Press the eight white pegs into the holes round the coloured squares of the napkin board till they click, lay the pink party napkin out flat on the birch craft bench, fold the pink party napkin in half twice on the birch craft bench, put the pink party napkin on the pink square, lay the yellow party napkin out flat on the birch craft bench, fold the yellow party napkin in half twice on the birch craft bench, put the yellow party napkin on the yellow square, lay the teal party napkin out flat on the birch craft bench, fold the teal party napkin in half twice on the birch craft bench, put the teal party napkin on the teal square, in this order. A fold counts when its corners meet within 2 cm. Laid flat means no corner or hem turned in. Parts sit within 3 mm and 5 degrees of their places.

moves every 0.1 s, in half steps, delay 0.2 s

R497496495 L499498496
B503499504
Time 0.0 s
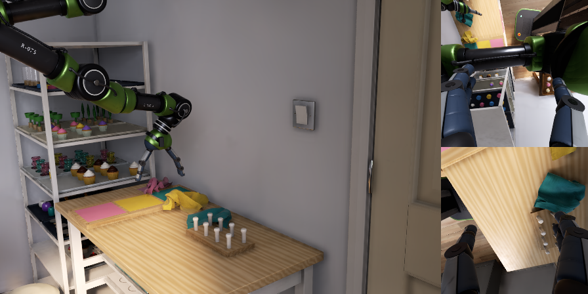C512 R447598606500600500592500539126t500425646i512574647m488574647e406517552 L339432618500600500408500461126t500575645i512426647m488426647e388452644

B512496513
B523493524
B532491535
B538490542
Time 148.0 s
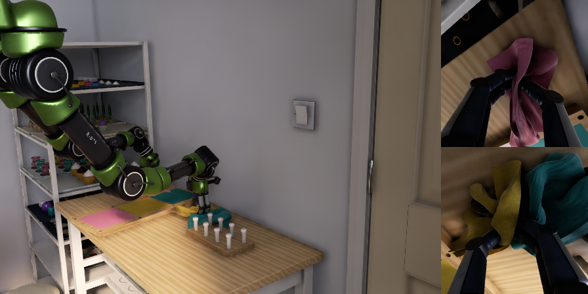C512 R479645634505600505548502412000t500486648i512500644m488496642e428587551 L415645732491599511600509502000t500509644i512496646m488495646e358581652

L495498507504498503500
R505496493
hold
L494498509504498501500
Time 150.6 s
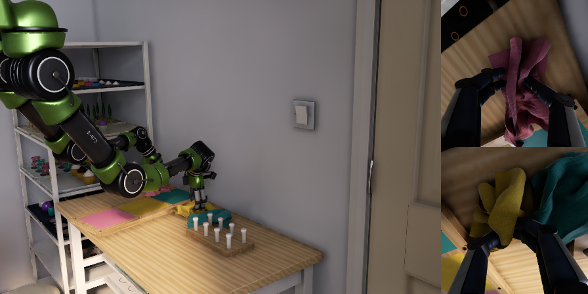C512 R475641640505600505548502412000t500489647i512501644m488498642e427586554 L419644728490598514599510503041t500530645i512471647m488473647e359584647

Lt500499500
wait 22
R491488504 L502478492498500500500
R481478513 L503458486495500497500
R471464523 L504436478493500495500
R464462528500500498500 L502426470491500492500
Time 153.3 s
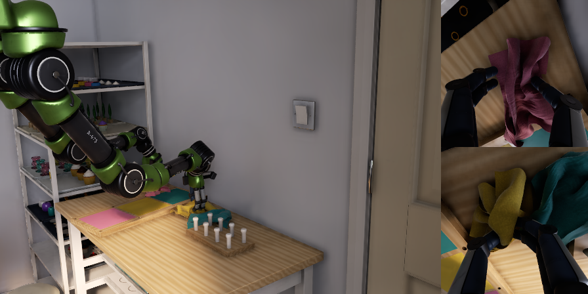C512 R475641640505600505548502412000t500489647i512501644m488498642e427586554 L419643727490599513599510503055t500537645i512464647m488464647e359584647

R463460531 L503426456489502492500
R466464530 L504438440489504494500
R473470525 L505458422491506496500
R478478520 L507478412495508497500
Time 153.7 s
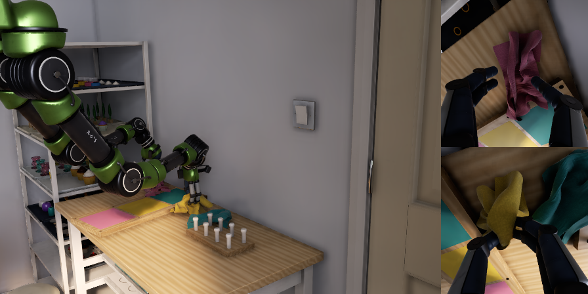C512 R470636644505600505548501412000t500489647i512501644m488498642e425586556 L420632723494599509600506503055t500537645i512464647m488464647e358585646

R481482515 L507492403494508499500
R481484513 L507496402496510499500
R481486513 L507498402495510497500
R481486513 L507498403495510497500
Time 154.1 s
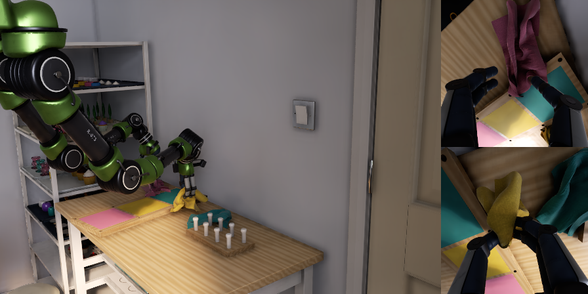C512 R466631649505600504548501412000t500489647i512501644m488498642e424585558 L421627710496600505600504498055t500537645i512464647m488464647e355590639

R481486515 L507498403495510497500
R481486515 L507498403496510499500
R481486515 L509498404496510497500
R483486515 L508498408495508497500
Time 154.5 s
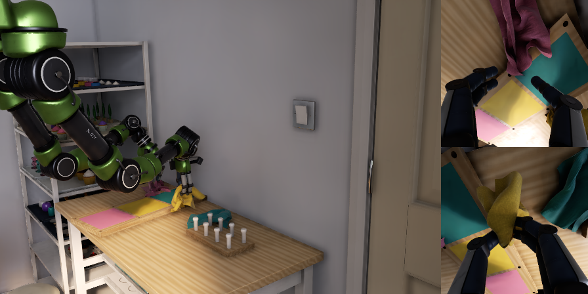C512 R463629651505600505548501412000t500489647i512501644m488498642e423585560 L423627693498600503600502492055t500537645i512464647m488464647e352595630

R486488511 L508498420495508497500
R488490508 L506500438496506499500
R491494504 L504500460
hold
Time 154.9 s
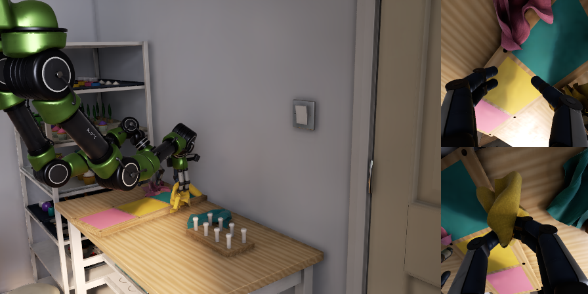C512 R460627654505600505548501412000t500489647i512501644m488498642e422584562 L424627678500600501599500487055t500537645i512464647m488464647e349598622

hold
hold
L498498498
hold
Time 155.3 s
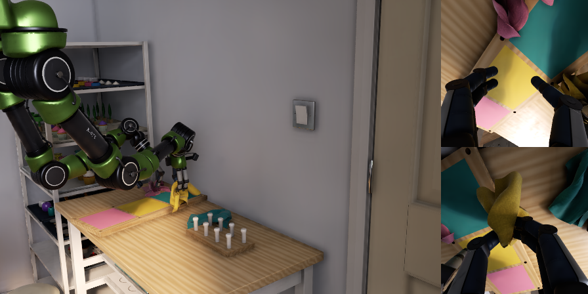C512 R459627655505600505548501412000t500489647i512501644m488498642e422583562 L425627673500600500599500486055t500537645i512464647m488464647e348599620

hold
L501504486t500495500i500505500m500505500
L505512473
L509522457t500495500i500505500m500505500
L511528445t500495500i500505500m500505500
L512530439t500495500i500505500m500505500
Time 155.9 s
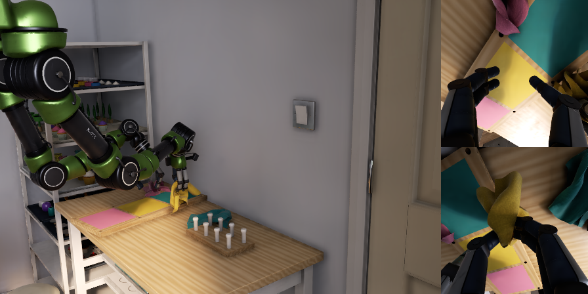C512 R459627655505600505548501412000t500489647i512501644m488498642e422583562 L425628671500600500599500486048t500533645i512468647m488468647e347599619

L512530437500502498500t500495500i500505500m500505500
L512532439t500495500i500506500m500505500
L511536445t500495500i500506500m500505500
L508538461t500495500i500506500m500505500
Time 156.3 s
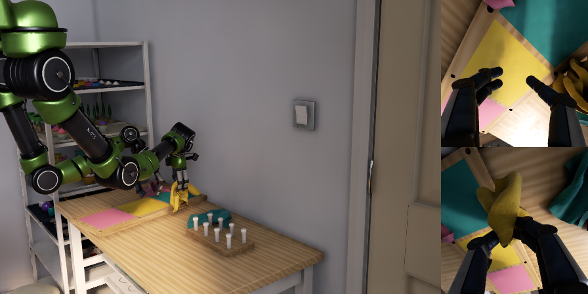C512 R459627655505600505548501412000t500489647i512501644m488498642e422583562 L428634661500600500599500485037t500528645i512473647m488473647e345601614

L504534478t500495500i500506500m500505500
L502524490t500495500i500506500m500505500
L499512496t500495500i500506500m500505500
Lt500495500i500506500m500505500
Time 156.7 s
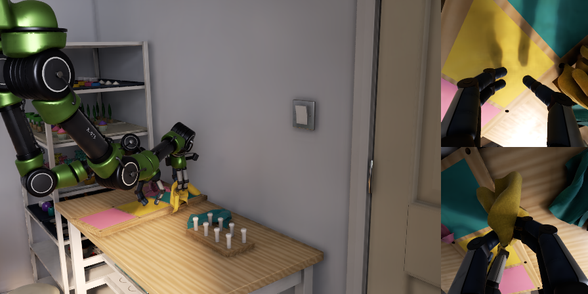C512 R459627655505600505548501412000t500489647i512501644m488498642e422583562 L429640656500600500599500485025t500522645i512480647m488479647e342602610

Lt500495500i500506500m500505500
Lt500495500i500506500m500505500
Lt500495500i500506500m500505500
Lt500495500i500506500m500505500
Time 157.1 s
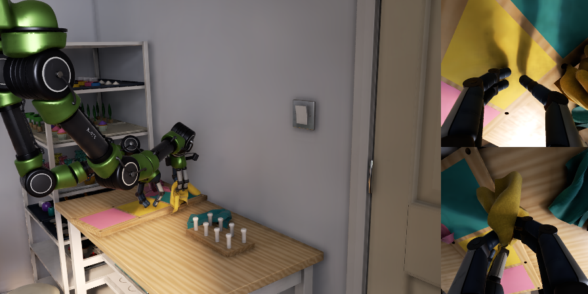C512 R459627655505600505548501412000t500489647i512501644m488498642e422583562 L429641655500600500599500485013t500516645i512487647m488484647e342602610

Lt500495500i500506500m500505500
Lt500495500i500505500m500505500
L498502498t500495500m500505500
L498506498t500496500m500505500
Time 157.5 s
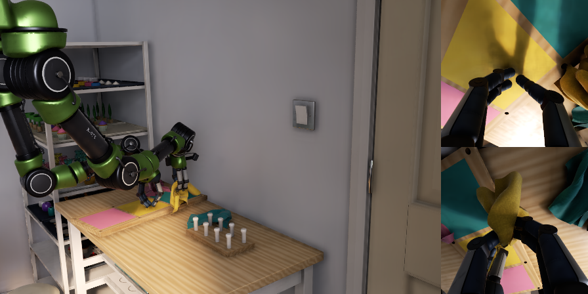C512 R459627655505600505548501412000t500489647i512501644m488498642e422583562 L429641655500600500599500485001t500510645i512493647m488490647e342602610

L498512498t500493497i500507497m500506498
L500514498t500482490i500515492m500515493
L500520498t500473482i500523487m500522488
L500522498t500472480i500524485m500523486
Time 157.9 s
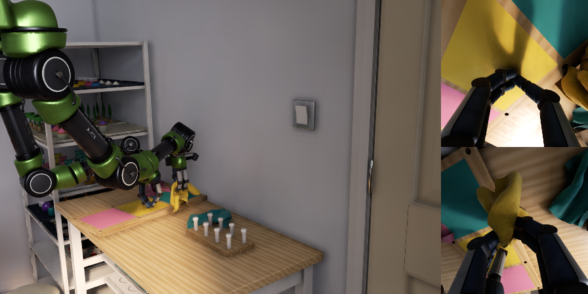C512 R459627655505600505548502412000t500489647i512501644m488498642e422583562 L429642655500600500599500485000t500505645i512497646m488495646e341602610

L500524498i500522487
L500526498t500478484m500519489
L500524498t500482487i500515492m500515492
L498524498t500485490i500512494
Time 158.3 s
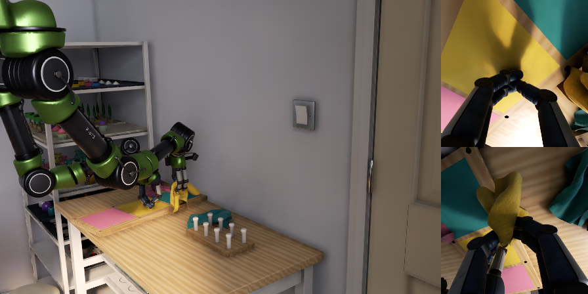C512 R458627655505600505548502412000t500489647i512501644m488498642e422583562 L429643656501600500599499485000t500494638i512507640m488505640e341602610

L498526498m500511495
L498528498
L498530498
hold
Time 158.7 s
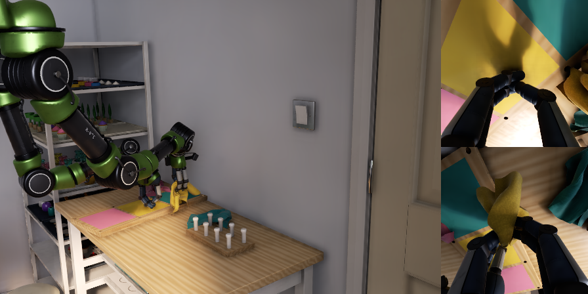C512 R458626654506600505548502412000t500489647i512501644m488498642e422583562 L429644656501600500599499485000t500493637i512508639m488506639e341602610

hold
hold
L496532497
hold
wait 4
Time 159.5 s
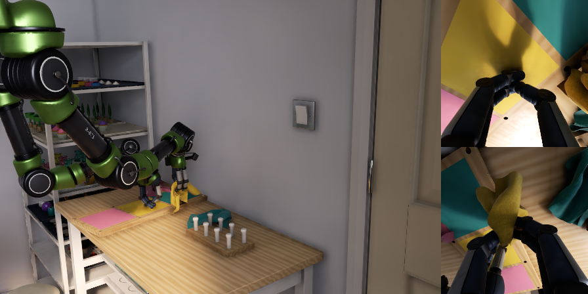C512 R458626654506600505548502412000t500489647i512501644m488498642e422583562 L429644656502600500599498485000t500492637i512508639m488506639e341602610

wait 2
R500498502
R500496502
R497494504498498500500
R497492504
R497492505
R499492506
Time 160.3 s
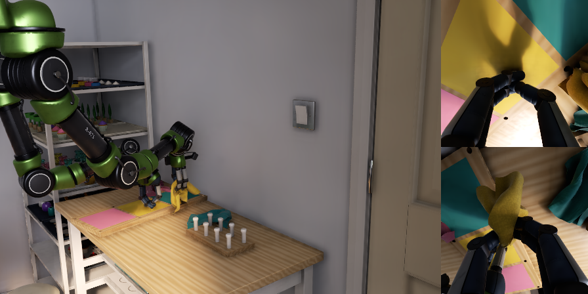C512 R458626655506600504548501412000t500489647i512501644m488498642e422583563 L429644656502600500599498485000t500492637i512508639m488506639e341602610

R499494506
R499494506
R497494505
R497492505
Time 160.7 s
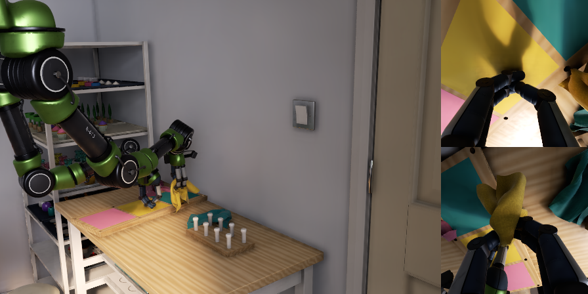C512 R458625655506600504549501413000t500489647i512501644m488498642e422582563 L429644656502600500599498485000t500492637i512508639m488506639e341602610

R497494505
R497494505
R497494505
R497492505
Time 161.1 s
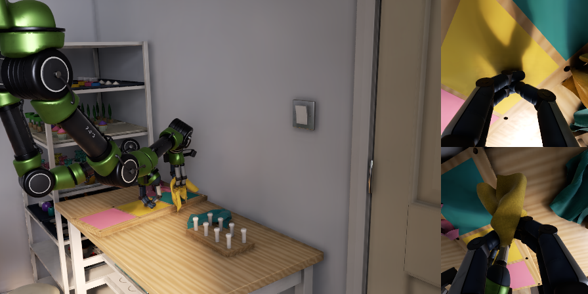C512 R457624656506600504548501413000t500489647i512501644m488498642e422582564 L429644656502600500599498485000t500492637i512508639m488506639e341602610

R497492505
R497490505
R497490505
R497490505
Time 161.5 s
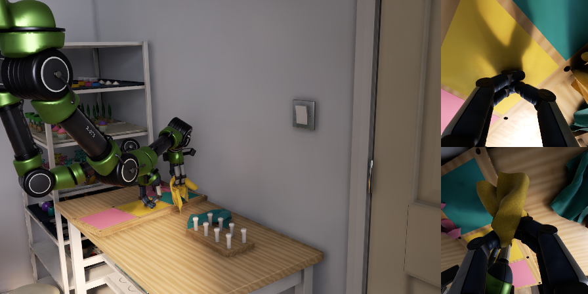C512 R456623657506600504548501413000t500489647i512501644m488498642e422582565 L429644656502600500599498485000t500492637i512508639m488506639e341602610

R497490504
R499490504
R499490504500500502500
R499490504
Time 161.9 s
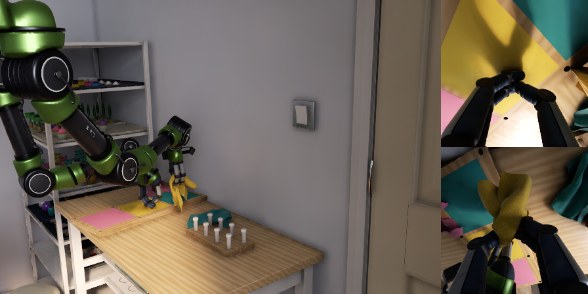C512 R456621658506600504549500413000t500489647i512501644m488498643e421581565 L429644656502600500599498485000t500492637i512508639m488506639e341602610

R497490504m500483490
R497488504
R497488504
R497488504
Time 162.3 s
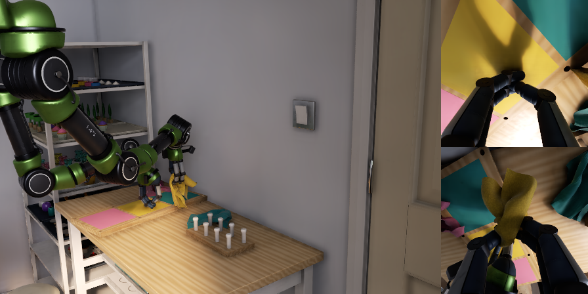C512 R455620658506600504549500413000t500489647i512501644m488498643e422581566 L429644656502600500599498485000t500492637i512508639m488506639e341602610

R497488504
R497488504
R500488502
R500488502
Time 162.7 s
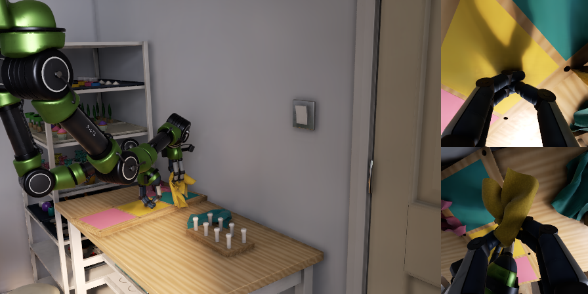C512 R455619659506600504549500413000t500489647i512501644m488498643e421581566 L429644656502600500599498485000t500492637i512508639m488506639e341602610

R500486502
R498486502
R498486502
R498486502
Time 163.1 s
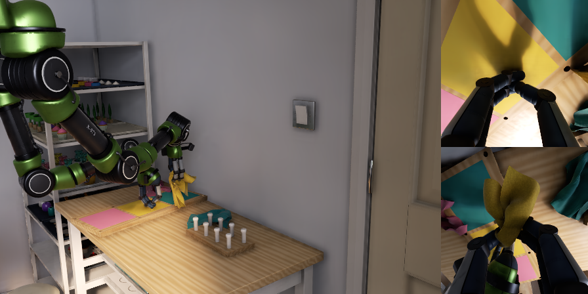C512 R455618659506600504549500413000t500489647i512501644m488499643e422580567 L429644656502600500599498485000t500492637i512508639m488506639e341602610

R498484502
R498484502
R498482502
R498482502m500481488
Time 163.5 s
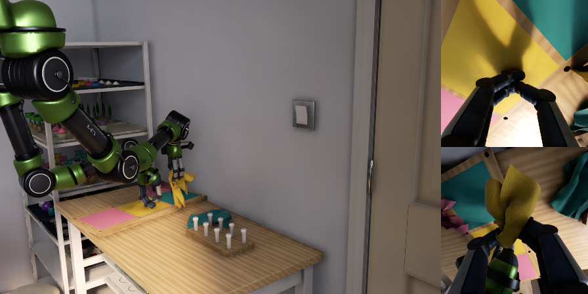C512 R455617659506600504549500413000t500489647i512501643m488500644e422580567 L429644656502600500599498485000t500492637i512508639m488506639e341602610

R500482502
R500482502
R500480502
R498478502
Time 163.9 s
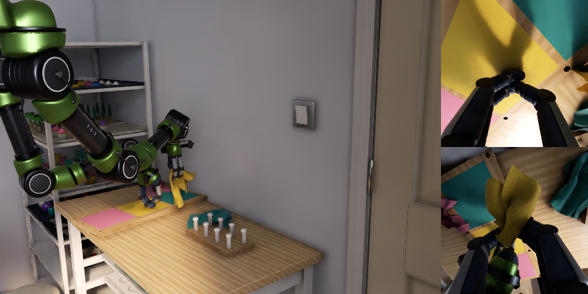C512 R454616659506600504549500413000t500490647i512501643m488501645e421580567 L429644656502600500599498485000t500492637i512508639m488506639e341602610

R498478502m500479486
R500478502
R500480502
R500478502
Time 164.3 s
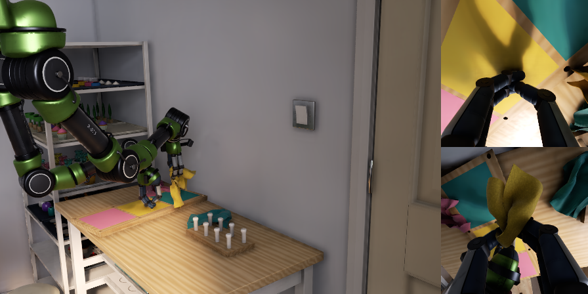C512 R454614659506600504549500413000t500489647i512501643m488502646e422580567 L429644656502600500599498485000t500492637i512508639m488506639e341602610

R500476500
R500476500
R500476500
R500474500
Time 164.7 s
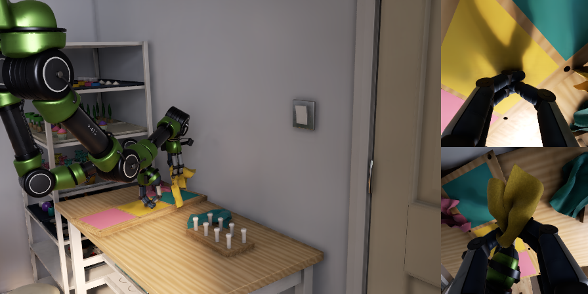C512 R454613659506600504549500413000t500489647i512501643m488503646e422579568 L429644656502600500599498485000t500492637i512508639m488506639e341602610

R498472500
R498472500m500477485
R498470502
R498470502
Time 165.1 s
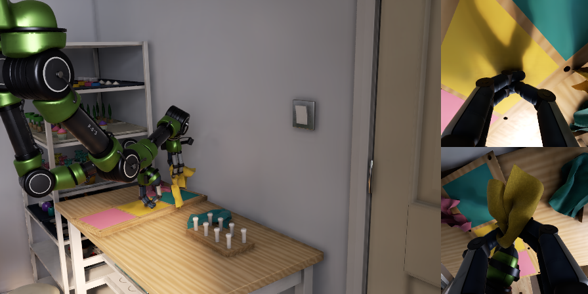C512 R455612659506600503549500413000t500489647i512501643m488503647e422579568 L429644656502600500599498485000t500492637i512508639m488506639e341602610

R498498498500500500500
R500502498
hold
R500494498
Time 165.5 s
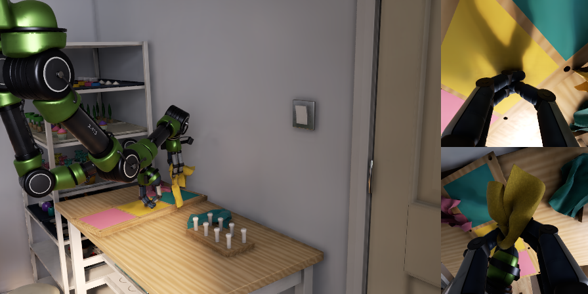C512 R454612659507600504549500413000t500489647i512501643m488504647e422579568 L429644656502600500599498485000t500492637i512508639m488506639e341602609

hold
hold
hold
R498492500500500502500
hold
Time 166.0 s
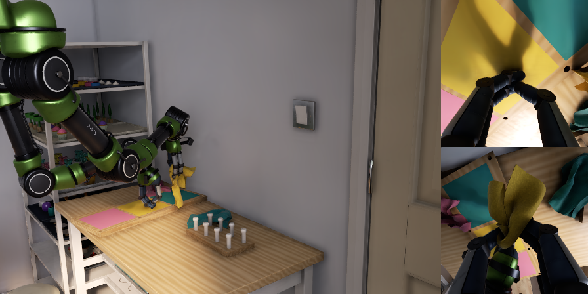C512 R455613659507600504549500413000t500489647i512501643m488504647e422579568 L429644656502600500599498485000t500492637i512508639m488506639e341602610

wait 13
R504502491
R508514479502502502500
R513532466
R515548454501502504500
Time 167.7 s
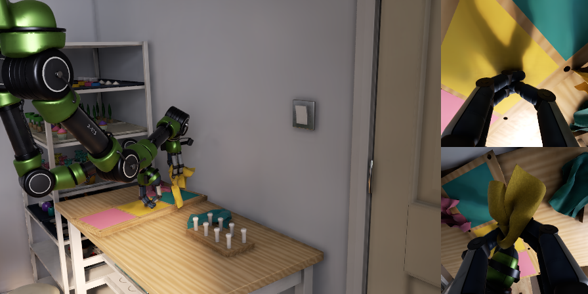C512 R454613659506600504549500413000t500489647i512501643m488504647e422580567 L429644656502600500599498485000t500492637i512508639m488506639e341602610

R512556449504500509500m500478486
R507556446509500514500
R502550447515500519500
R496546448518500522500
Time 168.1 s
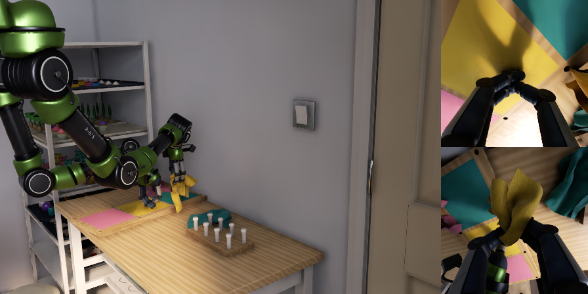C512 R456619653504600505548503412000t500490647i512502644m488501645e421584562 L429644656502600500599498485000t500492637i512508639m488506639e341602610

R494542450522498525500
R491540451521498527500
R494534458520498522500
R496528467515500517500
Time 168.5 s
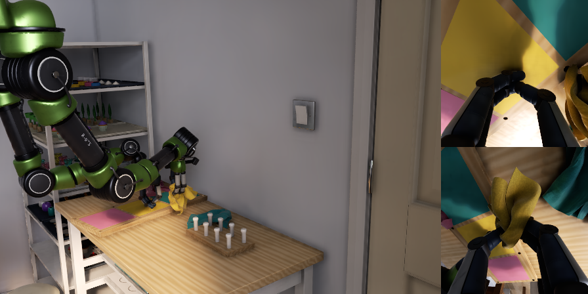C512 R456627644492599515547517413000t500490647i512502644m488501645e420590551 L429644656502600500599498485000t500492637i512508639m488506639e341602610

R498516481510500512500
hold
R500504498
hold
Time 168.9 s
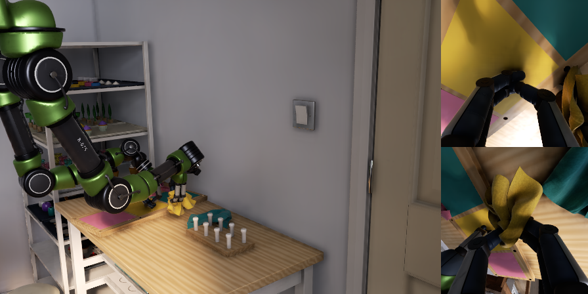C512 R455632638482595524545530416000t500490647i512502644m488501645e419594544 L429644656502600500599498485000t500492637i512508639m488506639e341602610

R500502500
hold
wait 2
R501502504
hold
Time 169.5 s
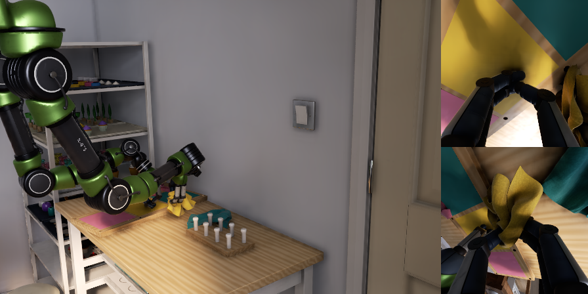C512 R455632638480595525545531416000t500490647i512502644m488501645e419594543 L429644656502600500599498485000t500492637i512508639m488506639e341602610

hold
hold
L497500505
L492494509499500504500
L491474516499498504500
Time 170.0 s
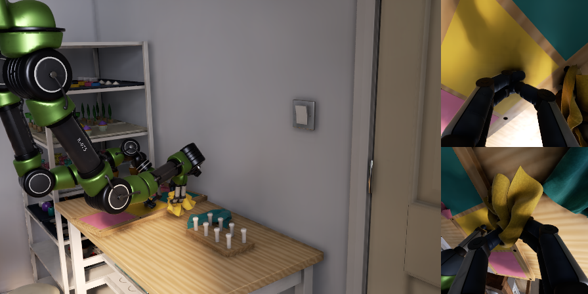C512 R455632638480595525545531416000t500490647i512502644m488501644e419594543 L429644656502600500599498485000t500492637i512508639m488506639e341602610

L491454525499500504500m500511494
L495442534500506502500t500488492i500509495m500509495
R496498497 L502446543500514502500t500490494i500507496m500508496
L511462555500524502500t500491494m500507496
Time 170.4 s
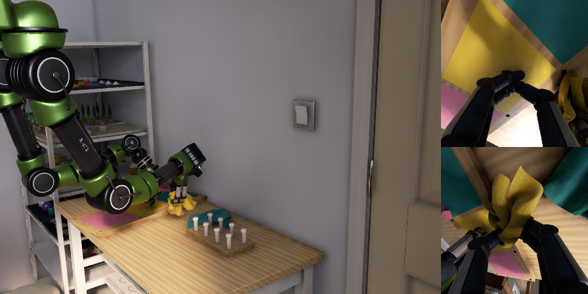C512 R455633639480595525544531416000t500490647i512502644m488501644e419594543 L428639659499600499599501485000t500493638i512508641m488506641e342602611

L520476563500530502500t500493495i500505497m500505497
L523486568500534500500t500494497i500504498m500505498
L525490568500534500500t500492495i500505497m500506497
L531494561500534500500i500507496m500507496
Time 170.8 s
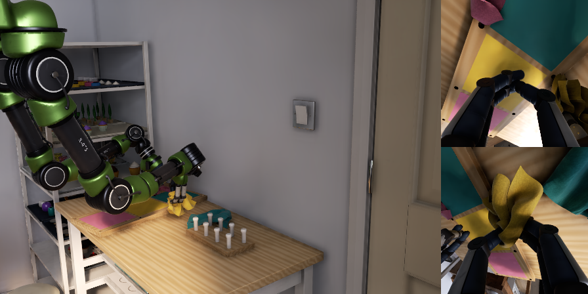C512 R455633639480595525545531416000t500490647i512502644m488501644e419594543 L430633668498600499596501472000t500494639i512507641m488505641e349599618

L540498553500534500500t500496498i500503499m500503499
L553506539500534498500
L564512527498534498500
L572516516500534498500t500500501i500499500m500500501
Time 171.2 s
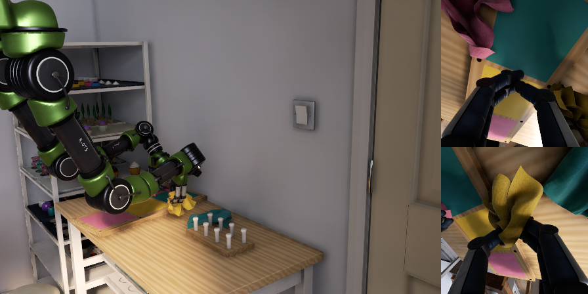C512 R455633639480595525545531416000t500490647i512502644m488501644e419594543 L436633679498600499588501453000t500494639i512506642m488504642e358594628

L573514510500532500500t500502502i500498501m500499501
L564514505500528500500t500503502i500496501m500497501
L551510502500522500500t500508504i500493503m500494503
L531506500i500494503
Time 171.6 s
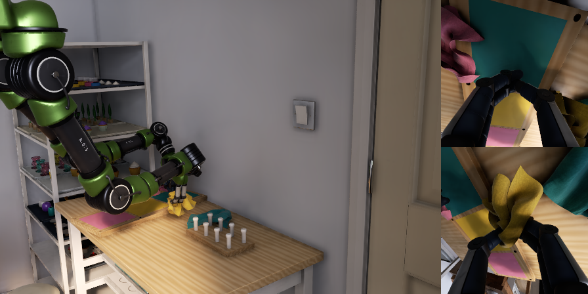C512 R455633639480595525545531416000t500491647i512502644m488501644e419594543 L448635682498600499578501437000t500494640i512505643m488504643e368586636

L515502499500506498500t500502501i500498501m500499501
Lt500503501m500498501
Lt500504502i500497501m500497501
L498498498t500503502i500498501m500498501
